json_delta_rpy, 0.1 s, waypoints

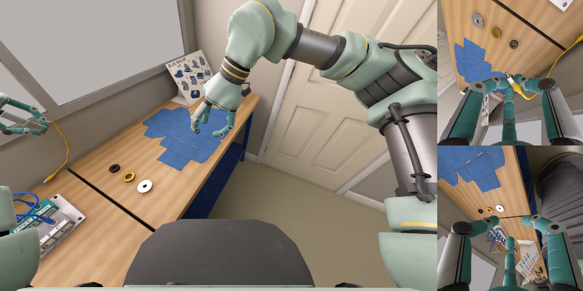R 428 37 316, -1 41 -91, -98 -19 -8, 45, tips 0 -30 146, 27 16 146, -26 15 147. L 463 562 281, 25 -30 -92, -47 79 -39, 6, tips 0 16 146, 5 -7 143, -6 -7 143. Base. Head 0 46. Camera 107 2 576, 69 0 -72, 0 -100 0

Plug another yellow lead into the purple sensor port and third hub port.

{"right": {"position": {"x": -1.8, "y": -7.7, "z": -11.7}, "rotation": {"roll": -0.1, "pitch": 0.1, "yaw": -0.7}, "grip": 0.31, "thumb": {"thumb_x": 0.0, "thumb_y": -0.1, "thumb_z": 0.0}, "index": {"index_x": 0.1, "index_y": 0.0, "index_z": -0.1}, "middle": {"middle_x": 0.0, "middle_y": 0.1, "middle_z": -0.1}}, "left": {"position": {"x": 11.5, "y": -20.0, "z": 40.7}, "rotation": {"roll": 4.0, "pitch": -9.1, "yaw": -19.2}, "grip": 0.06, "thumb": {"thumb_x": 0.0, "thumb_y": -22.7, "thumb_z": -13.0}, "index": {"index_x": -18.6, "index_y": 15.4, "index_z": -15.9}, "middle": {"middle_x": 18.7, "middle_y": 13.4, "middle_z": -15.0}}, "base": {"forward": -0.1, "left": -0.2, "turn_left": 0.0}, "head": {"pan": 0.3, "tilt": 0.1}}
